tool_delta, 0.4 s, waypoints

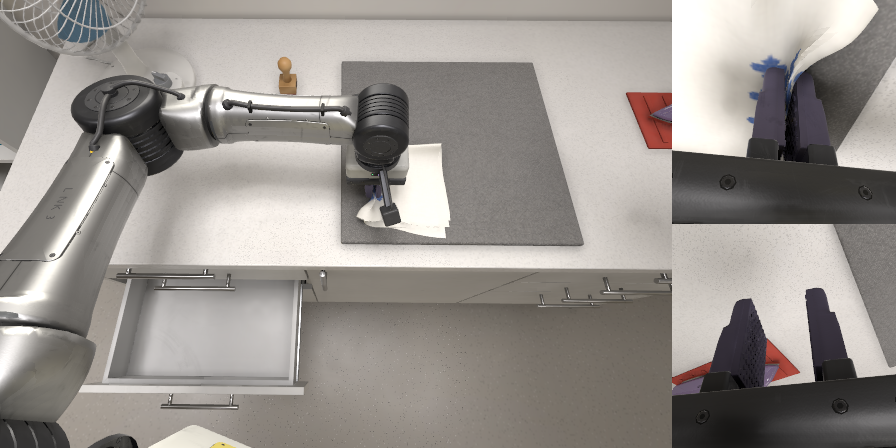R 488 353 204, 0 100 0, -94 0 35, 30. L 68 517 276, 5 100 0, -100 5 4, 5. Base. Camera 1457, 0 93 36, 100 0 0

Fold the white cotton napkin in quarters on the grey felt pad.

R500499500 L501494503500500500518 B500500500
